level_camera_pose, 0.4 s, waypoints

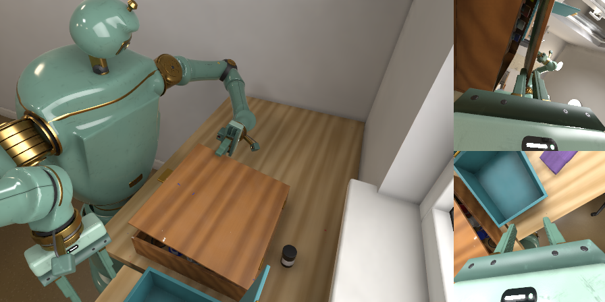R -236 507 243, 17 97 -17, -70 0 -72, 55. L -18 550 661, -41 0 -91, 21 -97 -9, 14. Base. Camera 672, 1 63 78, 100 -1 0
R441627311517597483430500428055 L495637415459500409521403491014 B500500500

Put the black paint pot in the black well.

R453624318519597484436500423055 L496637415459499409521403491013
